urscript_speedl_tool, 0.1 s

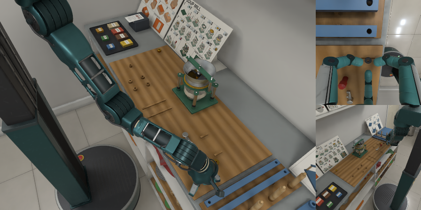R 154 829 328, 0 100 0, -100 0 3, 28, tips 0 -23 137, 19 11 136, -19 11 136. Base. Camera 864, 0 76 65, 100 0 0

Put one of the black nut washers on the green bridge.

speedl(in_tool([-0.002, 0.000, 0.056, 0.00, 0.00, 0.00]), a=5)
rq_move(206)
set_thumb([0.000, 0.000, 0.000])
set_index([0.000, 0.000, 0.000])
set_middle([0.000, 0.000, 0.000])
set_base([0.000, 0.000, 0.00])
